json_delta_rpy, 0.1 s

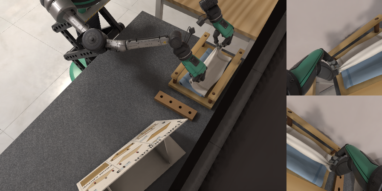R 734 -97 114, 7 1 -100, 100 0 7, 1, tips 15 32 124, 23 47 124, 6 49 124, -10 43 56, -22 42 51. L 739 134 115, 7 0 -100, -100 0 -7, 2, tips 16 -31 124, 24 -47 125, 6 -48 124, -10 -43 56, -22 -41 51. Base. Camera 924 -774 1077, -30 42 -86, 82 57 0

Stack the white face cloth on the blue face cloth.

{"right": {"position": {"x": -3.1, "y": 0.2, "z": -4.2}, "rotation": {"roll": -0.2, "pitch": 0.6, "yaw": 0.0}, "grip": 0.00}, "left": {"position": {"x": -2.9, "y": -0.4, "z": -4.1}, "rotation": {"roll": 0.2, "pitch": 0.5, "yaw": 0.0}, "grip": 0.00}}
